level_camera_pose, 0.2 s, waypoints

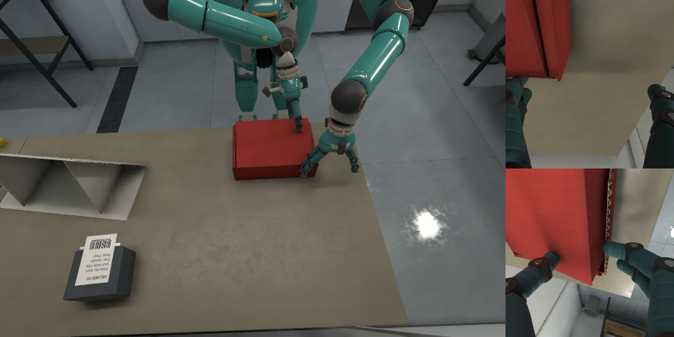R 117 597 528, 22 92 -32, -3 33 94, 56, tips 0 -42 145, 12 22 141, -12 38 147. L 196 621 362, 1 98 -20, 100 0 5, 126, tips 0 75 146, 12 -74 147, -12 -74 146. Base. Camera 1491, -3 86 51, 100 4 0
R529649382522592468497533594056t500500500i500500500m500500500 L549655340501598480600500505126t500500500i500500500m500500500 B500500500

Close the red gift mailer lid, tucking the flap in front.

R529654383522592469497533595075t500498500i500533505m500503500
